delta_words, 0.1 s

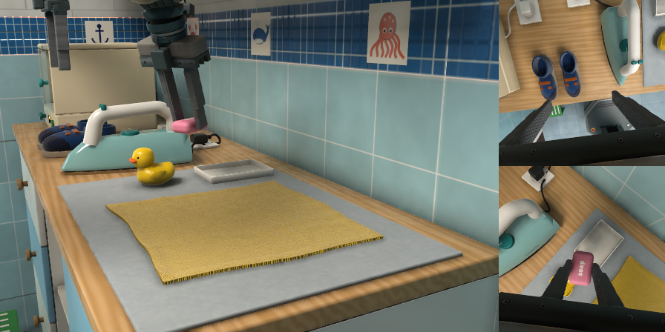R -119 166 1023, 15 95 26, 86 0 -51, 44. L -444 65 1248, 0 100 0, 45 0 -89, 128. Camera 287, 0 25 97, 100 1 0

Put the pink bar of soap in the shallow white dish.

R right 34 away 16 cw 11 close 10 L right 0
